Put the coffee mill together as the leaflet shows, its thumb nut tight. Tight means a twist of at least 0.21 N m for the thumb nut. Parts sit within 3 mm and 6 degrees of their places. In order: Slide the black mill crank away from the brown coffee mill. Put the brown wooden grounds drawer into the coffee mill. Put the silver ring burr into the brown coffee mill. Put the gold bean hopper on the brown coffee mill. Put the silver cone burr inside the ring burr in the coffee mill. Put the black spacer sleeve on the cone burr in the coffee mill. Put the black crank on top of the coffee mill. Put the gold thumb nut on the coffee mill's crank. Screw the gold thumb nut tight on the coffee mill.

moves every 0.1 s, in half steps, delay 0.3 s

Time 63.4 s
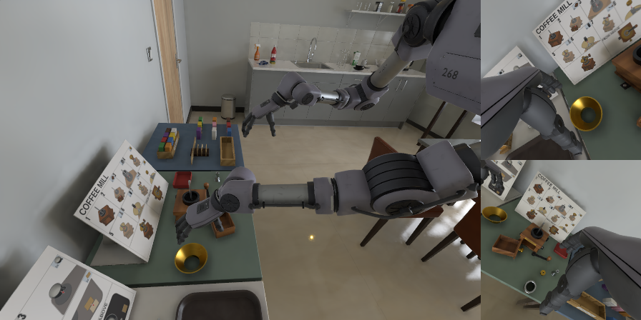C535 R525602442500600500400500493096t515488623i526605624m505606625r484606622l460602603e629565464 L478639354500600500600500507096t515512623i526395624m505394625r484394622l460398603e572560321

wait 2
Lr501511501l500502501
Lr504542494l505524507
Lr505563467l511553495
Lr503550447l512560467
Lr501522457l507538454
Lr500504479l501510466
Lr500501493l499499485
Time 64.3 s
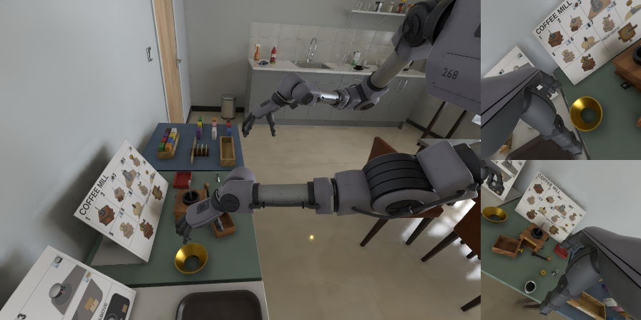C535 R526602442500600500400500493096t515488623i526605624m505606625r484606622l460602603e629565464 L478639354500600500600500507096t515512623i526395624m505394625r488438613l466425610e572560321

Lr500500495l500499494
L500500498l500500496
L493500489499496504500
L487502472499492513500
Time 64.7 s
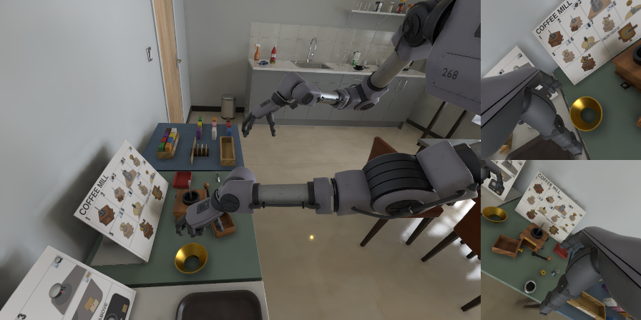C535 R526602442500600500400500493096t515488623i526605624m505606625r484606622l460602603e629565464 L478639354500600500600500508096t515512623i526395624m505394625r489461569l473462563e572560321

L479504456498490519500
L476502440496486528500
L470496427496484536500
L472492414497486542500
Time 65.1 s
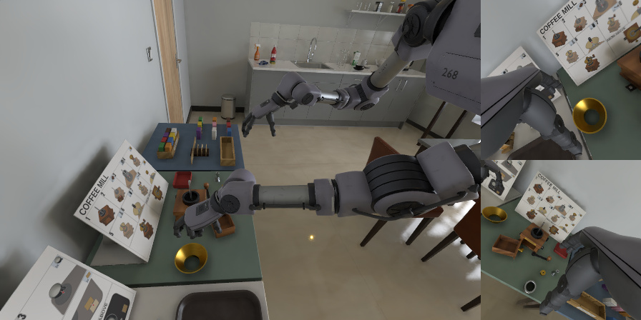C535 R525602442500600500400500493096t515488623i526605624m505606625r484606622l460602603e629565464 L476639351496600499599504510096t515512623i526395624m505394625r489460566l473462560e573561321

L476484407496490546500
L485474403495494550500
L498468406498502552500
L510456413500512551500
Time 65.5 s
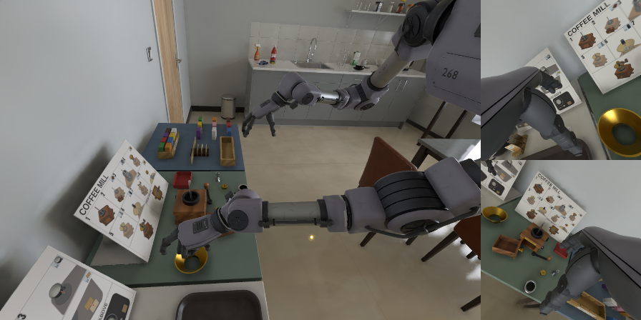C535 R526602442500600500400500493096t515488623i526605624m505606625r484606622l460602603e629565464 L470639335471596496594529520096t515512623i526395624m505394625r489460566l473462559e579567316

L527446424499522548500
L547446440499534541500e583538460
L568454455499542529500
L587464467497548513500
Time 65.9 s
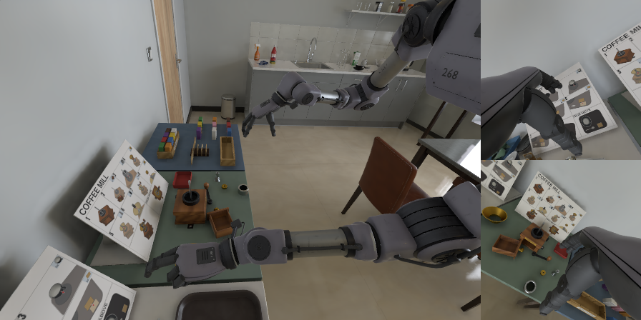C535 R525602442500600500400500492096t515488623i526605624m505606625r484606622l460602603e629565464 L467631315438579495577561518096t515512623i526395624m505394625r489460566l473462559e591576309

L601478474493548496500
L613494475489546480500
L621506472488538468500
L625512463486530458500
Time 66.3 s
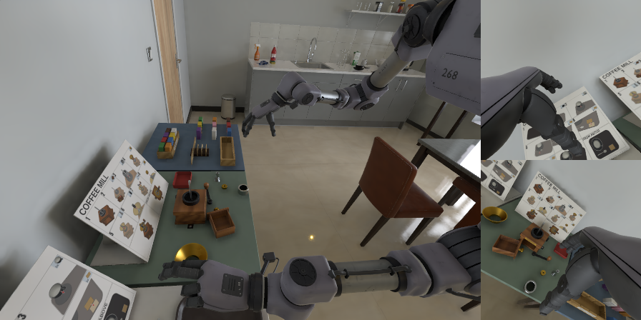C535 R526602442500600500400500492096t515488623i526605624m505606625r484606622l460602603e628565464 L481621306425564515564576496096t515512623i526395624m505394625r489460566l473462559e610584299

L623512455483518453500
L621508445480508451500
L612502443481498453500
L601494441479490456500
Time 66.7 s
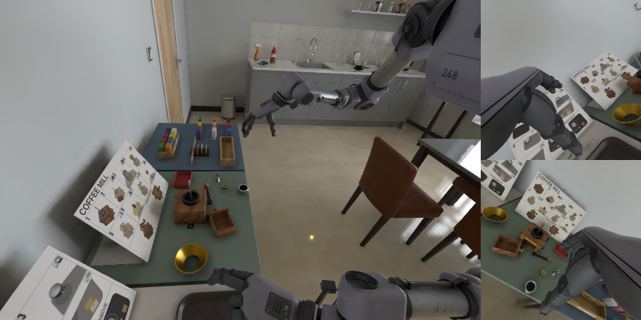C535 R526602442500600500400500492096t515488623i526605624m505606625r484606622l460602603e628565464 L507622300448580528575559470096t515512623i526395624m505394625r489460566l473462559e629585290

L590488444481484461500
L576482449482482467500
L562482457484484475500
L544484467486486483500
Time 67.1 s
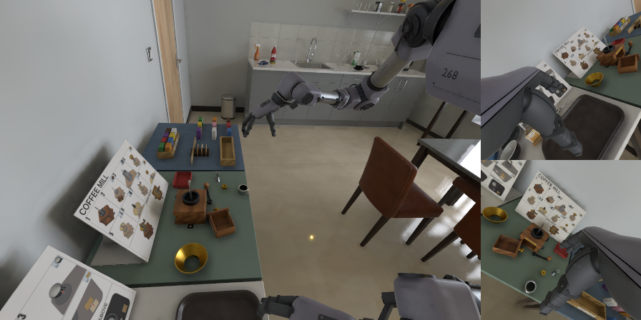C535 R526602442500600500400500492096t515488623i526605624m505606625r484606622l460602603e628565464 L534623287479597515590525464096t515512623i526395624m505394625r489460566l473462559e644583282

L532486478489488488500
L518492488494494493500
hold
hold
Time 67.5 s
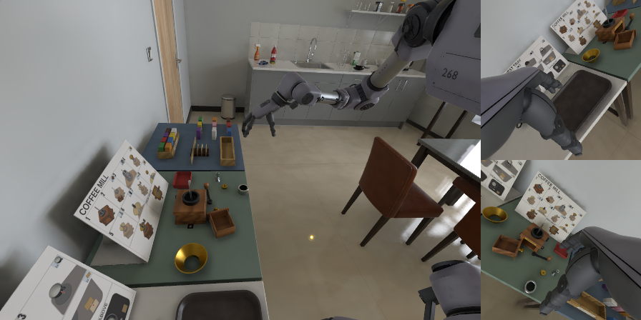C535 R526602442500600500400500493096t515488623i526605624m505606625r484606622l460602603e629565464 L548619278497600502596504474096t515512623i526395624m505394625r489460566l473462559e652580277

hold
L500500500
R499500496498500500500
R497496478493500504500
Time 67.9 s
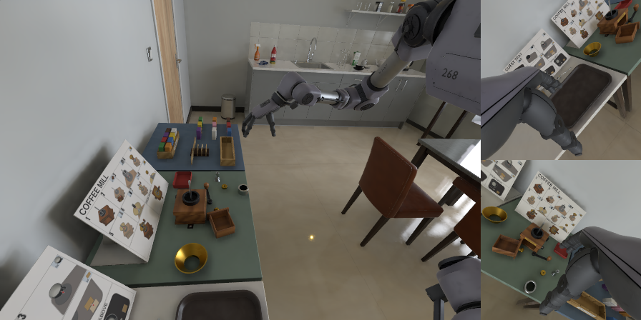C535 R526602442500600500400500493096t515488623i526605624m505606625r484606622l460602603e629565464 L551618276500600500597500477096t515512623i526395624m505394625r489460566l473462559e654579277

R496492456487500505500
R492482422476502510500
R488468396467502516500
R487452382459504520500
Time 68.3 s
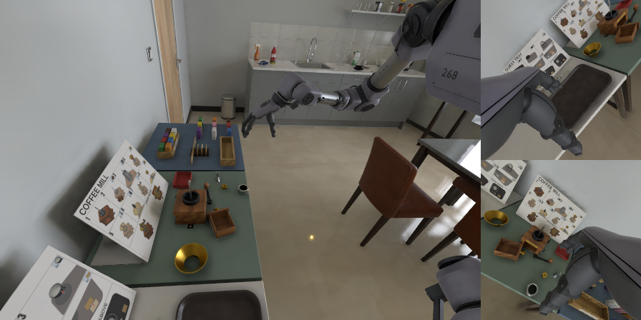C535 R525601439498600496400498493096t515488623i526605624m505606625r484606622l460602603e629566463 L551618276500600500597500476096t515512623i526395624m505394625r489460566l473462559e654579277

R487442384458504520500
R487434394458504520500
R490434414463504517500
R492448440472502513500
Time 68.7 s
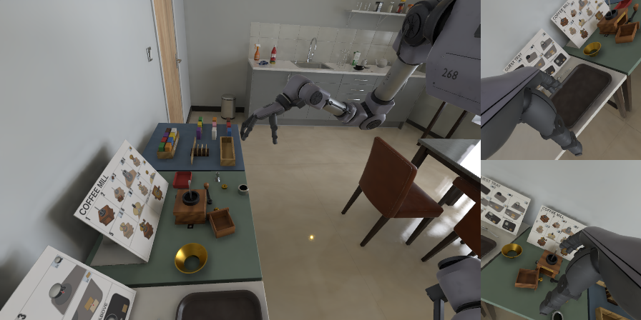C535 R522593415486595471401485497096t515488623i526605624m505606625r484606622l460602603e629577445 L551618276500600500597500476096t515512623i526395624m505394625r489460566l473462559e654579277

R496468464483502508500
R498484484
hold
R500500500
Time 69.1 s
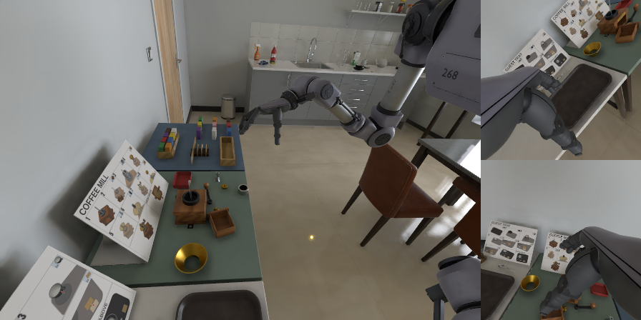C535 R520580398475583450404474504096t515488623i526605624m505606625r484606622l460602603e628584424 L551618276500600500597500476096t515512623i526395624m505394625r489460566l473462559e654579277

hold
hold
B504496495
B510490486
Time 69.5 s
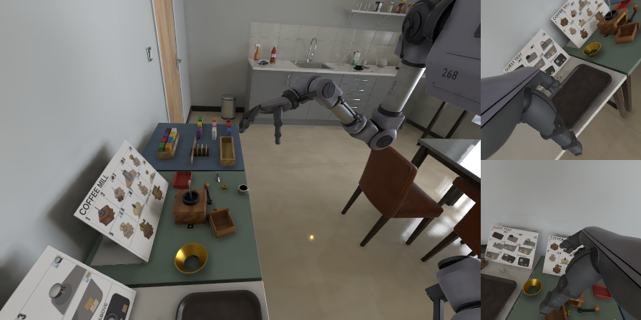C535 R520579397474582449404473505096t515488623i526605624m505606625r484606622l460602603e628584421 L551618276500600500597500476096t515512623i526395624m505394625r489460566l473462559e654579277

B516483477
B522477469
B528471460
B532465452
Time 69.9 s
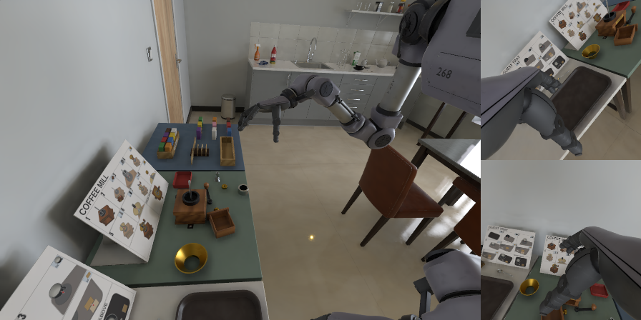C535 R518579402473582450404473508096t515488623i526605624m505606625r484606622l460602603e627584422 L546618281500600500597500474096t515512623i526395624m505394625r489460566l473462559e650579278

B536461447
B540456441
B543453436
B545450433
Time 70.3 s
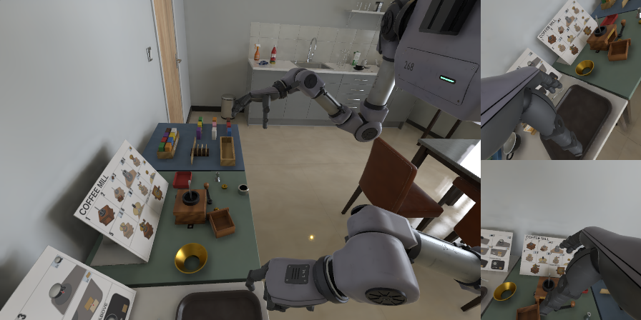C535 R512579429467582453406473520096t515488623i526605624m505606625r484606622l460602603e623584434 L524618305500600500592500462096t515512623i526395624m505394625r489460566l473462559e629579288

B545449432
B546448431
B545449432
B544451434
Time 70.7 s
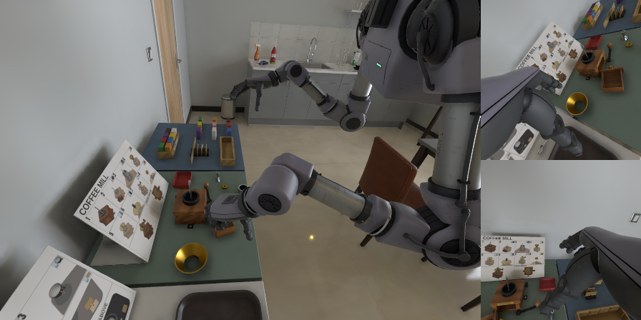C535 R510579472458582461412473538096t515488623i526605624m505606625r484606622l460602603e620584455 L497618348500600500583500444096t515512623i526395624m505394625r489460566l473462559e598579310

R500500500500500500500 B542453437
B540455440
B537459445
B532465452
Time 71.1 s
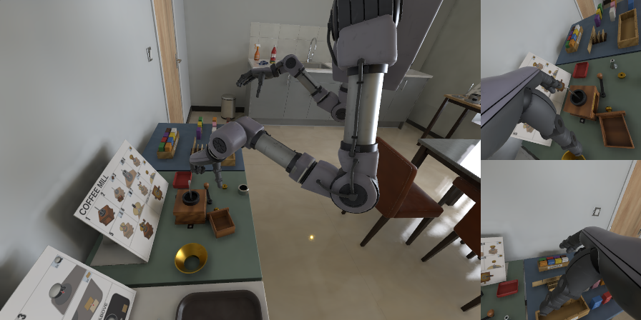C535 R516579516451582470421473555096t515488623i526605624m505606625r484606622l460602603e620584477 L478618398500600500570500429096t515512623i526395624m505394625r489460566l473462559e569579340

B527471460
R501502498 B523476467
B517483475
B511489484
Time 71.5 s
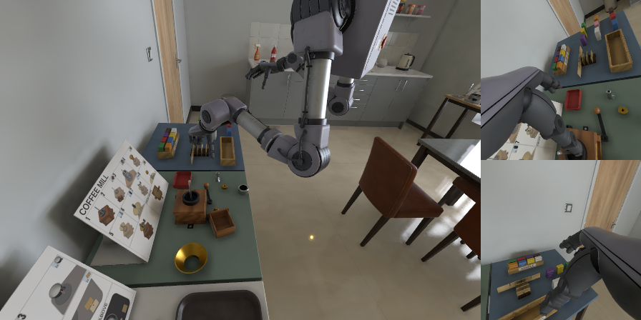C535 R527579549447582478431473567096t515488623i526605624m505606625r484606622l460602603e624584495 L471618438500600500558500418096t515512623i526395624m505394625r489460566l473462559e550579369

B505495493
hold
hold
hold
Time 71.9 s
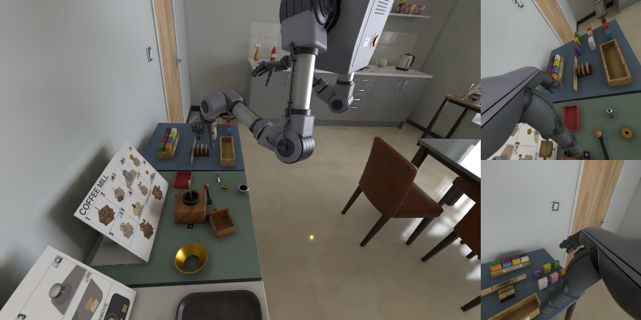C535 R534579563446582482436473572096t515488623i526605624m505606625r484606622l460602603e627584503 L470618455500600500552500415096t515512623i526395624m505394625r489460566l473462559e543579383

hold
hold
R500510500e500510500 L500510500e500510500
R500524500e500524500 L500524500e500524500
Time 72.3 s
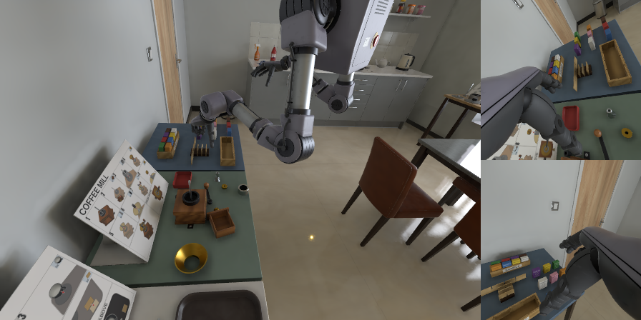C535 R533579562446582482436473572096t515488623i526605624m505606625r484606622l460602603e627584503 L470618455500600500552500415096t515512623i526395624m505394625r489460566l473462559e543579383

R500538500e500536500 L500538500e500536500
R500540500e500540500 L500540500e500540500
R500530500e500534502 L500530500e500534500
R500514500e500518502 L500514500e500518500
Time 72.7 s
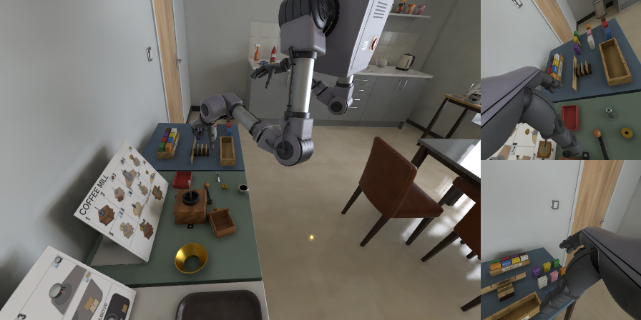C535 R533583562446582482436473572096t515488623i526605624m505606625r484606622l460602603e627587503 L470622455500600500552500415096t515512623i526395624m505394625r489460566l473462559e543581383

hold
hold
hold
hold
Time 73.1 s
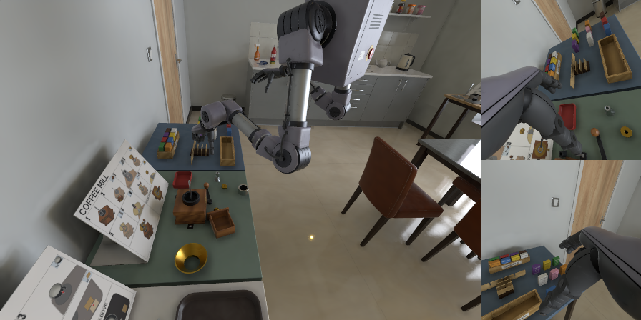C535 R533588562445582482436473572096t515488623i526605624m505606625r484606622l460602603e627593503 L470627455500600500552500415096t515512623i526395624m505394625r489460566l473462559e543588383

L500514498
L499530496t500498501i500501501m500502500
L499556494t500495501i500505501m500505500
L496582493t500492501i499508501m500508500
L498604492t500491501i499509500m500510500
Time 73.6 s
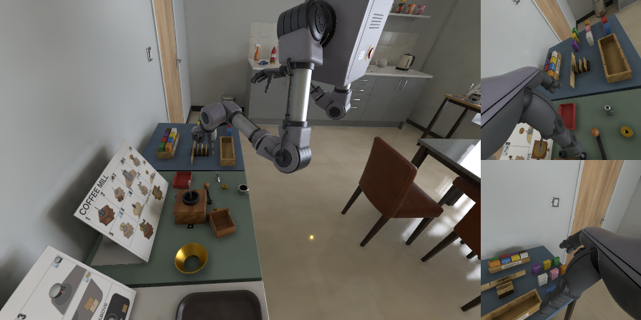C535 R533588562446582482436473572096t515488623i526605624m505606625r484606622l460602603e627593503 L470629455500600500552500415096t515512623i526394624m505394625r489460566l473462559e543588383

L498614490t500490500i500505499m500511500
L500606492t500489500i500503498m500511500
L500592492t500489500i500504499m500511500
L499564494t500489500i499507500m500511500
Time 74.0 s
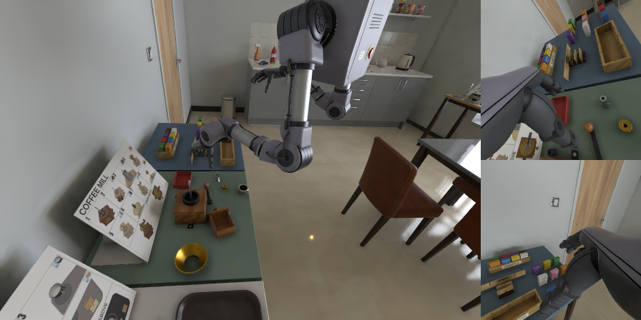C535 R533588562446582482436473572096t515488623i526605624m505606625r484606622l460602603e627593503 L469648453500600500552500415083t515503625i525407627m505404625r489460566l473462559e545589386

L497538497t500490500i499510500m500510500
L498516499t500497500i499511500m500505500
Lt500497500i500503500m500503500
Lt500498500i500503500
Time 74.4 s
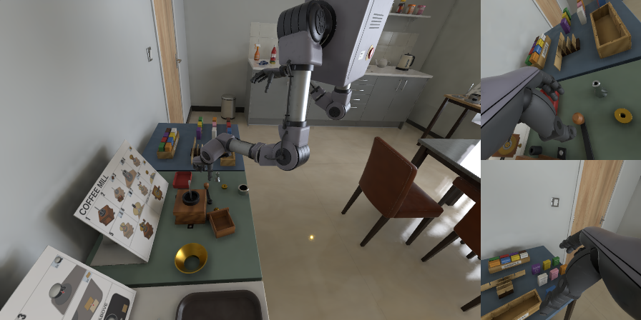C535 R533588563446582482436473572096t515488623i526605624m505606625r484606622l460602603e627593503 L469666452500600500552500415059t515489625i524413626m505418625r489460566l473462559e545590390

Li500502500m500502500
L500504500t499500500i500501500m500501500
L502518501t500497500i500502500m500502500
L502536501t501487498i499507499m500506499r500500498l500500498
L502556500t500499500i500502500m500501500r500499500l500501500
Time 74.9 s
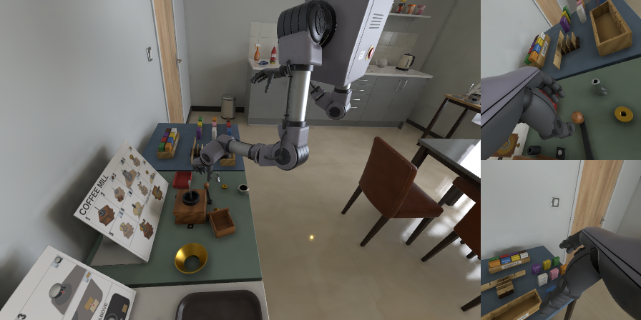C535 R533588563446582482436473572096t515488623i526605624m505606625r484606622l460602603e627593503 L469667452500600500552500415048t515485624i523421626m505422625r489460566l473462559e544591391

L502564500t500499500i500503500m500503500r500500501l500500501
L502550501t499499500i500505500m500505500r500500501l500500501
L502528501t500493500i499509500m500509500
L500512500t500490500i499511500m500511500
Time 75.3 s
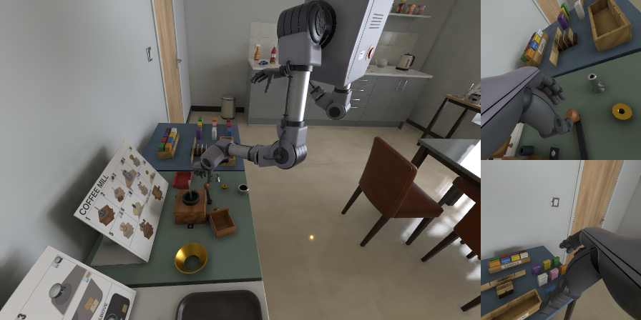C535 R533588563446582482436473572096t515488623i526605624m505606625r484606622l460602603e627593503 L469674452500600500552500415036t516477624i523426625m505427625r489460565l473462558e543592394

Lt500490500i499511500m500511500
L500500500t500490500i499506500m500505500
Lt500498499i500502499m500502499
Lt502482494i499509497m500509496r500500498l500500498
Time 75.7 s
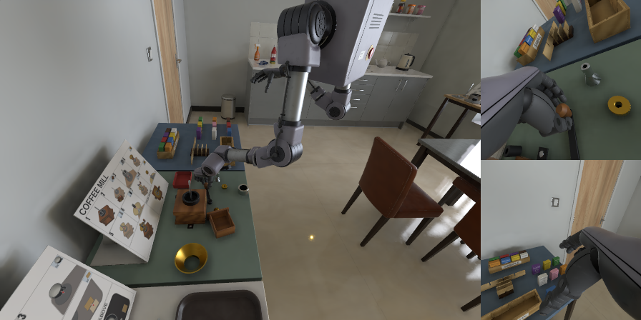C535 R533588562446582482436473572096t515488623i526605624m505606625r484606622l460602603e627593503 L469682452500600500552500415025t515474624i522433626m505434625r489460566l473462560e541593398

Lt504469487i499517494m500516492r500500497
Lt505462482i498520492m500520490r500500497l500500497
Lr500500497
Lt503468487i499517494m500518492r500500497l500500498
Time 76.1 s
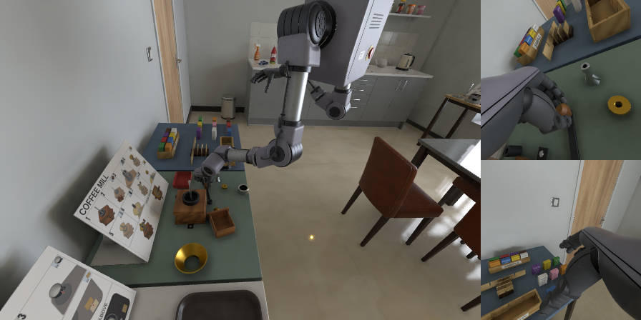C535 R533588563446582482436473572096t515488623i526605624m505606625r484606622l460602603e627593503 L469682452500600500552500415020t515472624i522437625m505437626r489460566l473462559e541593398

Lt503473490i499515495m500516493r500500497l500500498
Lr500500497l500500498
L498500509t503472489r500499497l500500498
L496498519
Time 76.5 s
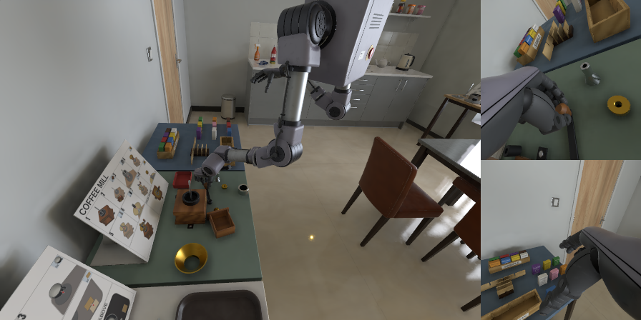C535 R533588562446582482436473572096t515488623i526605624m505606625r484606622l460602603e627593503 L469682452500600500552500415017t515470624i522439625m505437625r489460562l473462556e541593398

L494496534r500499498l500499498
L489496550
L487496560
L488496562r500499499l500499499
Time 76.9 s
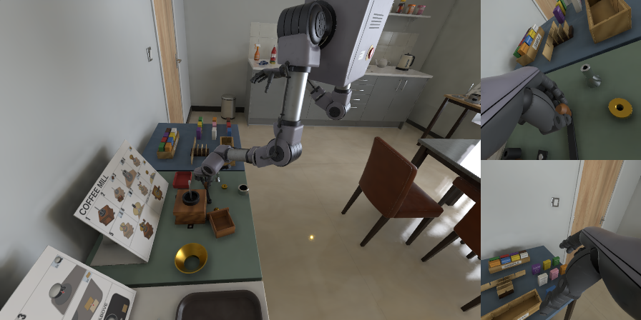C535 R533588562446582482436473572096t515488623i526605624m505606625r484606622l460602603e627593503 L469682454500600500552500415018t515470624i522439626m505437625r488459558l473462554e541593399

L490498556t504468487i499516494m500517492
L494500545t504465484i499518493m500519491r500499499l500499499
L496502528t505462481i498520491m500521489l500499499
L498502517
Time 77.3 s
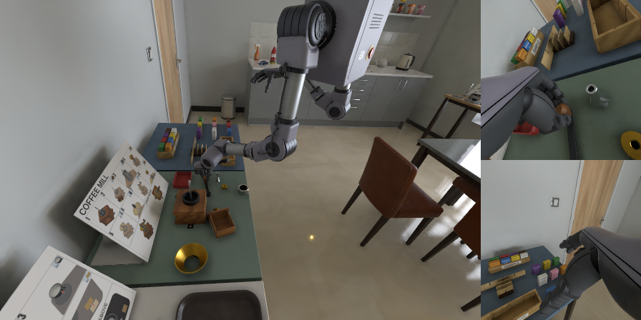C535 R533588563446582482436473572096t515488623i526605624m505606625r484606622l460602603e627593503 L466681466500600500552500415018t515470624i522439626m505437625r488458557l473461552e539594410

hold
Li498520492
hold
hold
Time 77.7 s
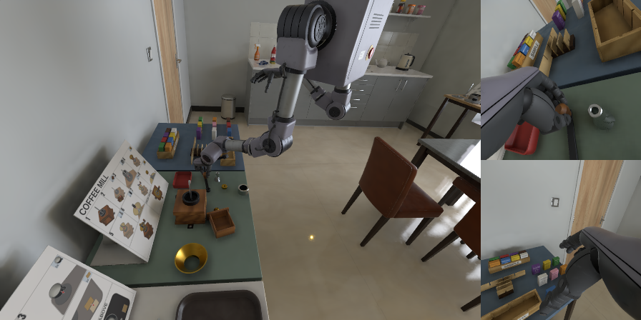C535 R533588562446582482436473572096t515488623i526605624m505606625r484606622l460602603e627593503 L465682473500600500552500415017t515470624i522439625m505437625r488457556l472460551e537594416

hold
hold
hold
L500500498
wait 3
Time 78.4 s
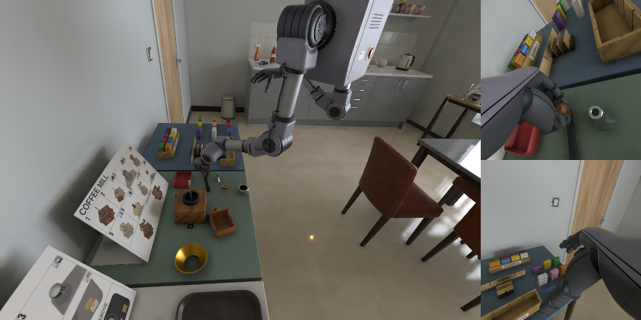C535 R533588563446582482436473572096t515488623i526605624m505606625r484606622l460602603e627593503 L465681473500600500552500415017t515470624i522439625m505437625r488457556l472460551e537594416

Lt502480493i499510496m500511495
L498502500t500501500i500501500m500501500
Li500499500m500499500
L500498500
L501488498500496500500t500499500i500499500m500499500
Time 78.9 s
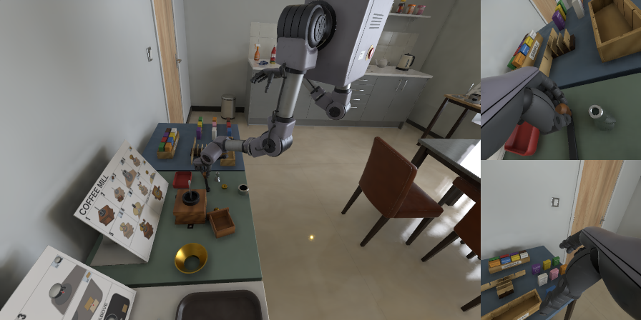C535 R533588562446582482436473572096t515488623i526605624m505606625r484606622l460602603e627593503 L465682473500600500552500415018t515471624i522439625m505437626r488457556l472460551e537594416

L501474496500492500500i500499500m500499500
L502456489499482502500t500503500i501495500m500495500r500500501
L508444473499470502500t500501500i500497500m500497500r500502504l500501503
L521442448497458503500t500504500i501495500m500496500r500501505l501502505
